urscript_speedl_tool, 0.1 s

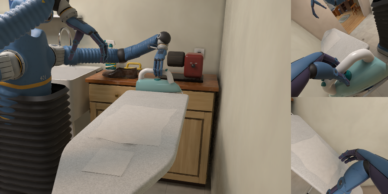R -220 145 983, 0 100 0, 98 0 -22, 116, tips 15 -27 139, 23 111 142, 6 111 142, -11 111 137. L 81 324 1578, 0 100 0, 22 0 97, 13, tips 14 -21 146, 23 -51 142, 6 -46 142, -10 -56 137. Camera 1294, 0 29 96, 100 -2 0

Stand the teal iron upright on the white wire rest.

speedl(in_tool([0.000, 0.000, 0.000, 0.00, 0.00, 0.00]), a=5) # right
rq_move(0) # right
set_thumb([0.000, 0.015, 0.005]) # right
set_index([0.000, -0.015, 0.000]) # right
set_middle([0.000, -0.015, 0.000]) # right
set_ring([0.000, -0.015, 0.000]) # right
speedl(in_tool([0.000, 0.001, 0.018, 0.00, 0.00, 0.00]), a=5) # left
rq_move(255) # left
set_thumb([-0.004, 0.058, 0.008]) # left
set_index([0.007, -0.042, 0.020]) # left
set_middle([0.002, -0.014, 0.009]) # left
set_ring([-0.004, -0.022, 0.008]) # left
